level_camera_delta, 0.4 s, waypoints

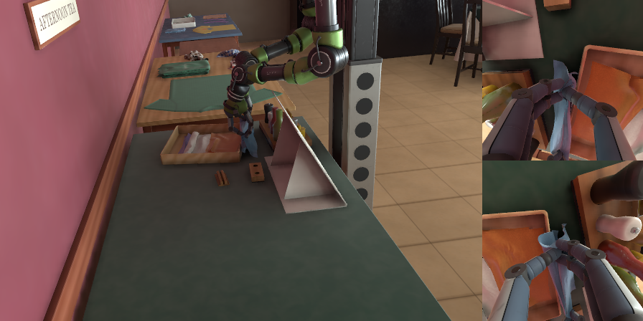R -25 650 1815, 23 97 0, 97 -23 -6, 0, tips 0 -11 143, 12 -2 146, -12 -6 143. L -33 652 1628, 23 97 0, -97 23 5, 0, tips 0 7 143, 12 -6 145, -12 -6 145. Base. Camera 743, -3 42 90, 100 7 0

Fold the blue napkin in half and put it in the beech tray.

R480505500500504501500t500511495i500487493m500492496 L470505500500505502500t500487493i500512494m500509496 B500499500
